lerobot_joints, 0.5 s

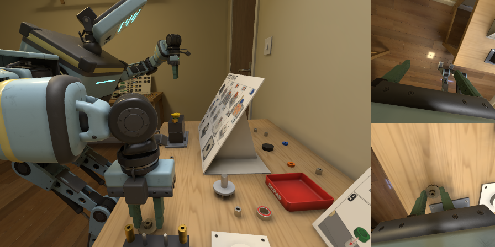R joints 116 79 -88 98 -93 84 -70, 472 -499 20, 0 0 -100, 100 -1 0, 32. L joints 136 66 -73 108 105 -115 47, 448 363 248, 0 0 -100, 0 -100 0, 110. Torso joints 300. Base. Camera 570 -757 297, -6 95 -30, 100 5 -5
{"right_j1.pos": 115.5, "right_j2.pos": 79.0, "right_j3.pos": -88.1, "right_j4.pos": 98.4, "right_j5.pos": -92.7, "right_j6.pos": 83.8, "right_j7.pos": -70.1, "right_grip.pos": 29, "left_j1.pos": 136.2, "left_j2.pos": 65.7, "left_j3.pos": -72.6, "left_j4.pos": 108.4, "left_j5.pos": 105.1, "left_j6.pos": -115.2, "left_j7.pos": 46.9, "left_grip.pos": 100, "t1.pos": 299.9, "forward.pos": 0.0, "left.pos": 0.0, "turn_left.pos": 0.0}

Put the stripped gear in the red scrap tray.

{"right_j1.pos": 115.4, "right_j2.pos": 79.0, "right_j3.pos": -88.1, "right_j4.pos": 98.4, "right_j5.pos": -92.7, "right_j6.pos": 83.8, "right_j7.pos": -70.1, "right_grip.pos": 19, "left_j1.pos": 136.2, "left_j2.pos": 65.7, "left_j3.pos": -72.6, "left_j4.pos": 108.4, "left_j5.pos": 105.1, "left_j6.pos": -115.2, "left_j7.pos": 46.9, "left_grip.pos": 100, "t1.pos": 299.9, "forward.pos": 0.0, "left.pos": 0.0, "turn_left.pos": 0.0}
